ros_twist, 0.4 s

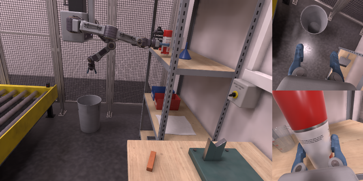R 701 -117 1331, 100 8 0, 8 -100 0, 68. L 9 334 912, -8 37 -93, 98 20 0, 72. Base. Camera 463 -1407 1468, 3 92 -39, 100 1 8

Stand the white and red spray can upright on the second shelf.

right_twist: {linear: {x: 0.031, y: 0.000, z: -0.019}, angular: {x: 0.00, y: 0.00, z: 0.00}}
right_gripper: {position: 0.062}
left_twist: {linear: {x: 0.000, y: 0.000, z: 0.000}, angular: {x: 0.00, y: 0.00, z: 0.00}}
left_gripper: {position: 0.072}
cmd_vel: {linear: {x: 0.000, y: 0.000}, angular: {z: 0.000}}
